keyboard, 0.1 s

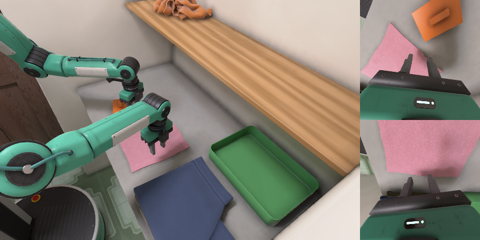R -55 644 493, 0 100 -1, 70 1 71, 40. L -178 641 704, -1 100 0, 43 0 90, 40. Base. Camera 716, 3 70 71, 100 -5 0

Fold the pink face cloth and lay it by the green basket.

R> d2 f1 w3 e1 L> d4 s3 e6
